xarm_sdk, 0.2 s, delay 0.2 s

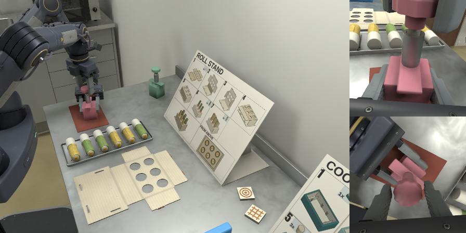R 389 128 1015, 0 1 -100, 72 -69 -1, 47. L 388 117 922, -1 -97 -26, -100 0 0, 51. Base. Camera 537 -944 1610, 15 80 -58, 98 -19 -1
right.set_servo_cartesian([388.5, 128.2, 1014.5, -179.5, -0.4, 46.0])
right.set_gripper_position(361)
left.set_servo_cartesian([388.1, 117.1, 922.0, 179.4, -74.8, -89.7])
left.set_gripper_position(392)
base.move(0.0, 0.0, 0.0)

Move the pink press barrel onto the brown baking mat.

right.set_servo_cartesian([388.5, 128.0, 1014.3, -179.5, -0.3, 46.0])
right.set_gripper_position(312)
left.set_servo_cartesian([388.1, 117.1, 922.1, 179.4, -74.9, -89.7])
left.set_gripper_position(315)
base.move(0.0, 0.1, 0.0)
